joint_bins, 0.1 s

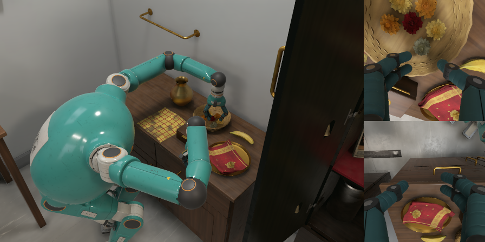R joints 127 73 -73 128 103 -90 -45, 423 -139 137, 0 0 -100, -63 78 0, 52, tips 0 -35 145, 12 34 146, -12 34 147. L joints 110 69 -65 94 -90 92 28, 582 224 75, 0 0 -100, 92 -39 0, 40, tips 0 29 146, 12 -28 147, -12 -28 146. Torso joints 220. Base. Camera 270 -1040 1213, 8 74 -67, 99 -12 -1

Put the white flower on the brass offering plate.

128 128 128 128 128 128 128 105 128 128 128 128 128 128 128 128 128 126 129 127 128 127 126 126 82 128 128 128 128 128 128 128 128 128 128 128 128 128
